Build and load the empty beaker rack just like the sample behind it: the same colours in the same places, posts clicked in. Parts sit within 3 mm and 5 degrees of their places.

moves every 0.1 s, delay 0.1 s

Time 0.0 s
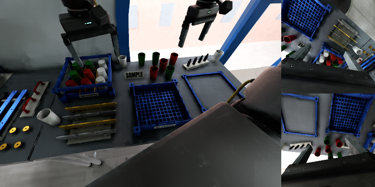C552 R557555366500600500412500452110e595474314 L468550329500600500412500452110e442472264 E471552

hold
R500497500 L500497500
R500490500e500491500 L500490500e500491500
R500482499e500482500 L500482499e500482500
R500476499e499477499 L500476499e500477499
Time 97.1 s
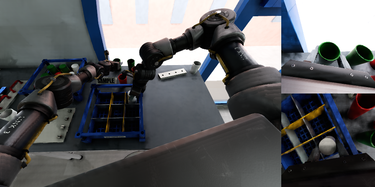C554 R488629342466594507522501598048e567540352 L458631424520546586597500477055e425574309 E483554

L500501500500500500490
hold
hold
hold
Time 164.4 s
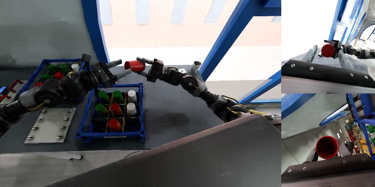C554 R495583358405470512468591475055e609613307 L487576348580506560560500420068e375582280 E483554

L513507509500500500460
L507504505500500500460
L503502503500500500460
hold
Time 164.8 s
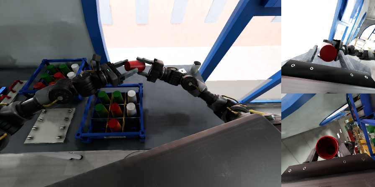C554 R495583358406470512467591475055e608613307 L493579352580506560560500420068e380585284 E483554

hold
hold
L500500500500500500460
L500500500500500500490
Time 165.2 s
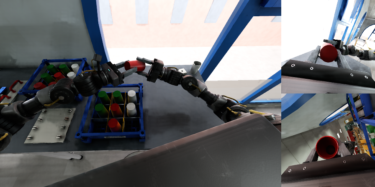C554 R495583358406470512467591475055e609613307 L493579352580506560560500420050e381585284 E483554

L500500500500500500490
L500500500500500500490
hold
R500500500500500500521
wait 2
L500499499
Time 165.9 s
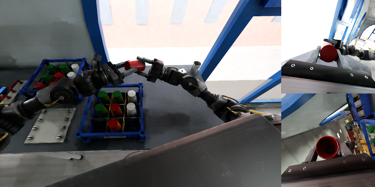C554 R495583358405470512468591475067e609613307 L493580352580506560560500420049e381585284 E483554

hold
hold
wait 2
R501500498
R508500490
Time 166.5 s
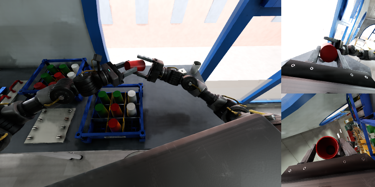C554 R495583358405470512468591475076e609613307 L493579352580506560560500420049e381585284 E483554

R516500480 L498499498
R524501475502500499500 L491496491500501502500
R530502477504500496500 L482494481500503505500
R537506493509499490500 L475500471500510512500
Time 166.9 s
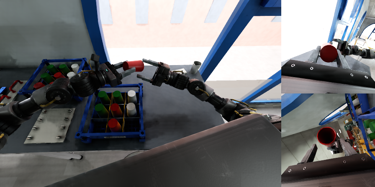C554 R503583350405471512469592477076e616612301 L490578350580508559559501419049e379584283 E483554

R542512510514499485500 L472509463499517519500
R548517524518498481500 L471517460497521525500e470444488
R554520530519498478500 L470521458497523529500
R557519531520498478500 L470521457497525530500
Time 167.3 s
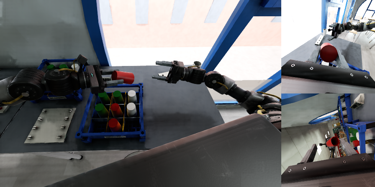C554 R522589355400493506492600498076e633595300 L479583334586534538536514408049e366567277 E483554

R557517530520498478500 L468520457497525530500
R557516531520498477500 L466519457497525530500
R556517531520498477500 L465517457497524530500
R557518532520498478500 L465517458497524530500
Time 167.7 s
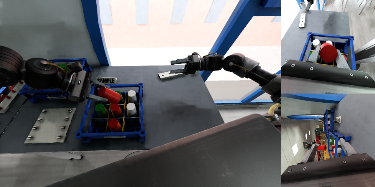C554 R547597368403524506525593527076e641574303 L465591316572569508494517402049e362547276 E483554

R558519532520499478500 L465518460497524529500e517459514
R559518532520499477500 L469520466497521526500
R560517533520498476500 L474524474498516521500
R559516535520498476500 L484533484498510513500
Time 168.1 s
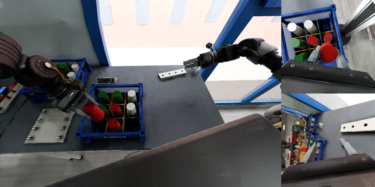C554 R572604382415550516550569553076e642563306 L451599300539591487459505409049e367531281 E483554

R557516535520498477500 L493539493499505506500
R558517534520499476500 L498536497
R558517532520499477500 L500526499
R554516529518499479500 L501513499
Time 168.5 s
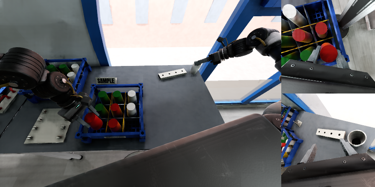C554 R598611396435569532566531569076e640558311 L448614297530594484453500412049e372537285 E483554

R547515527516499481500 L501504499
R528517522511499487500
R510519515506500493500
R500514509
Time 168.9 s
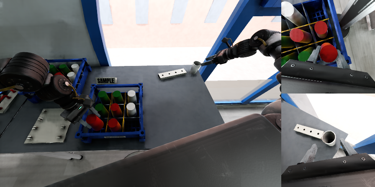C554 R614618406450574544568502574076e638558313 L448616297530594484453500412049e371540286 E483554

hold
hold
hold
hold
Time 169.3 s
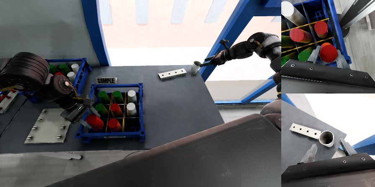C554 R614620407451574546568500573076e637560314 L449616297530594484453500412049e372540286 E483554

hold
hold
hold
hold
R494507502 L500511500
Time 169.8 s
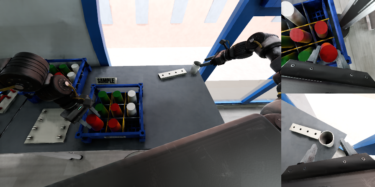C554 R614620407451574546568500573076e637560314 L448616297530594484453500412049e372540286 E483554

R488516505 L500523500499501501500
R484523510 L500528500e504516506
R484524514 L500525501
R486520512 L500518501
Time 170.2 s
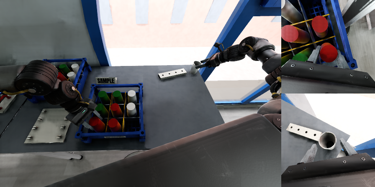C554 R609627410451574545568500573076e635563317 L449625297529594483452499412049e373544288 E483554

R491515508500500499460 L500511500
R495509504501500499460 L500505499
R498503502501500500460
R500501500500500500460 L500501499
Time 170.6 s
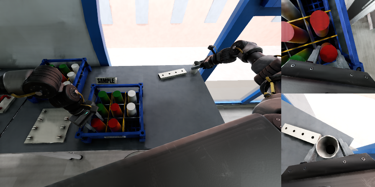C554 R605633414451574546568500573058e630566321 L449629298529594483452499412049e373548288 E483554

R500500500500500500490
R500500500500500500490
R499500500500500500490
hold
hold
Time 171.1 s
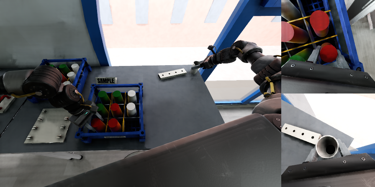C554 R605633414451574546568500573056e630567321 L449629298529594483452499412049e373548288 E483554

R500500500
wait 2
R500488500 L500501499500500500514
R500474500 L500501499500500500511
R499462498499500501500
R494458495497500503500 L500499499
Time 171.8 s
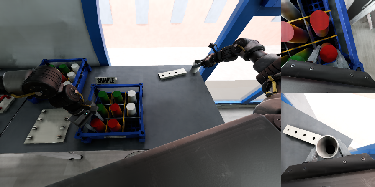C554 R605628414451574546568500573056e631564321 L448629297529594483452499412051e373548288 E483554

R480465489493501507500 L499488500
R466474482489501512500 L500476501500499499508
R453481475485501517500 L504467506500496496500
R444483470481501521500 L510462511501492491500
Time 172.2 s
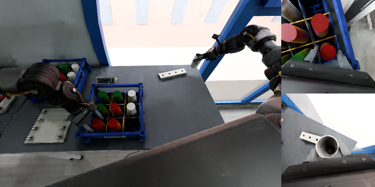C554 R597613409444573540569513572056e633559320 L449625297530594483453499412060e373545287 E483554

R439484468480501523500 L517463518501487484500
R439483468480501523500 L521467525502482478500
R439483468479501523500 L524468530502479474500
R440482469479501524500 L525466533502477472500e480522475
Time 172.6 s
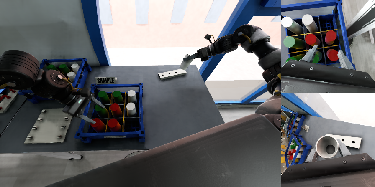C554 R573606397424561522560552561056e633563319 L455609305551586492470509405068e366543280 E483554

R441483468480501524500 L525465535502477472500
R442484468480502524500 L524464535503477473500
R442483469479502524500 L523463536503477472500
R441482470479501524500 L521463536503477472500
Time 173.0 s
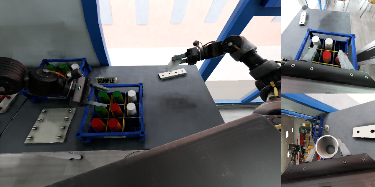C554 R548599384408537510538584539056e632574316 L466595319579559516508516402068e360553272 E483554

R442482472480501523500 L518464535503477472500
R442482471480502524500 L518464534503477472500
R444482473480502524500 L517470532502480476500
R446483474480502523500 L518478528502484481500
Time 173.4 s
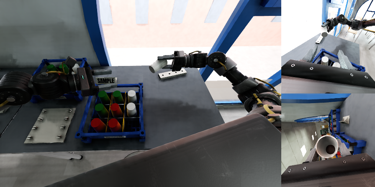C554 R523591371400507505507599510056e625593312 L474579334586524546545509411068e361568270 E483554

R448485475481502521500 L518490522501489488500e520524515
R454487478484502519500 L515501514501495494500e516516512
R465489482488501515500 L509503506501498497500
R476492487491501510500 L503502501500499499500
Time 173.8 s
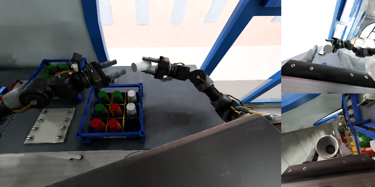C554 R501585361403478510476596483056e608615305 L481573343580508559559500419068e369577276 E483554

R489496493
R497499497
R501500501500500500500
R500500501
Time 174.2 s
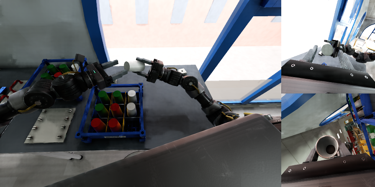C554 R494583357405470513468592476056e601621302 L482574344580507560560500420068e370578276 E483554

hold
hold
L504501503499506502500
L508504507498511504500
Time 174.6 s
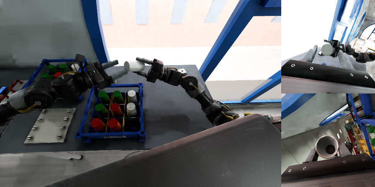C554 R494583358405470513468591476056e601621302 L482574344580507560560500420068e370579276 E483554

L514507511497512505500
L518511512497510504500
L519511511
L517510509500502501460
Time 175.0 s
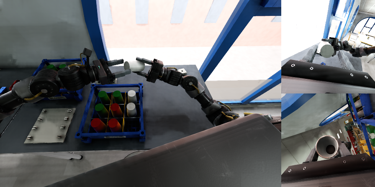C554 R494583358405470513468591476056e601621302 L488577348588514546547500412068e373574283 E483554

L511506505500500501460
L505503503500499500460
L502501501500500500460
L502501499500501500490
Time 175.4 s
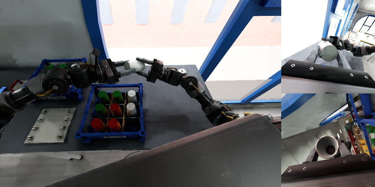C554 R495583358405470513468591476056e601621302 L493580351588515545546500411053e378575286 E483554

L502500498500501500490
L502500498500501500490
hold
hold
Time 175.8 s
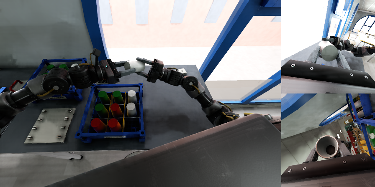C554 R495583358406470513468592476056e601621302 L493580351588515546546500411051e378576286 E483554

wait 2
R498499499500499500520
hold
L502500499500501500490
R500500500 L500499500500500500490
L499499499500500500490
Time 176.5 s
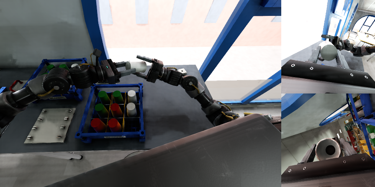C554 R494583357405470512468591476076e601621302 L493580351588515545546500411048e378576287 E483554

L499499499500500500490
R504499494
R510497484 L500500500
R519493470 L496498495500501501500
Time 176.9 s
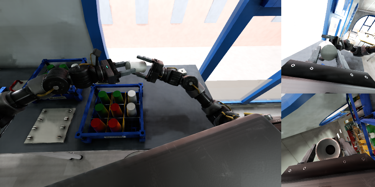C554 R495583357405470512468592476076e602621302 L493580351588515545546500411048e378575286 E483554

R527490457 L489494487499502503500
R531489452e534497460 L487495477499505508500
R531488453e534493459 L492504467498510516500
R526490465e531489468 L500514459497514523500
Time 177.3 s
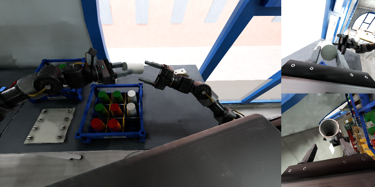C554 R505579341405470513468592476076e614620289 L489579345589520542542502409048e374571284 E483554

R521493481 L504521453496517529500
R513496501 L505525450496519532500
R503499521500500501500 L504525449496519534500e529440528
R494502536 L502524449495519534500e541440530
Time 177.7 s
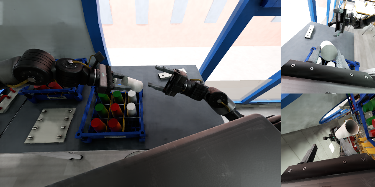C554 R514576332405470513468592476076e624616280 L490586326581555520518510402048e375551290 E483554

R488504545 L500523449495519533500e552444529
R486504543 L500525453496517531500e557456527
R489502533 L501525462497514526500e556469523
R493502519 L501530473498510518500e545490518
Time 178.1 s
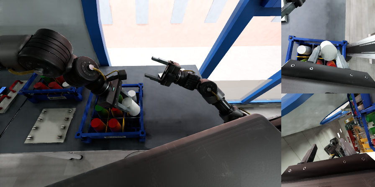C554 R510577349406469512467591476076e616617292 L490596305550587498488505401048e395529301 E483554

R497500508 L500537486499506509500e526513513
L499539495499503503500
L499533500
L500520501
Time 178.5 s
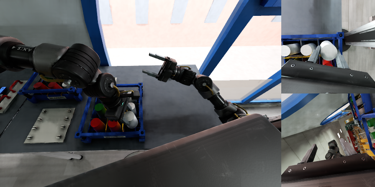C554 R508577354406469513467591476076e613617297 L490611298534594492477500403048e407532308 E483554

L500508500
hold
hold
L500500500
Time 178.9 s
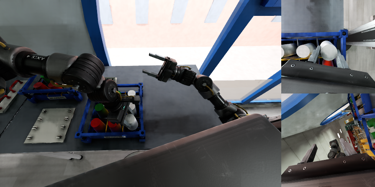C554 R508577354406470513467591476076e613617297 L490616298533594492477500403048e408536308 E483554

L500500500
hold
hold
hold
hold
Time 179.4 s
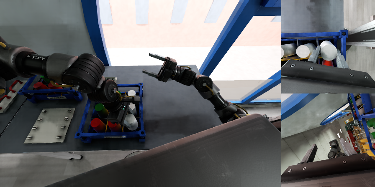C554 R508577354406470513467591476076e613617297 L491616298534594492477500403048e408537308 E483554

L499508501502499501500
L498517502504499502500
L498522501503499501500
L499522500
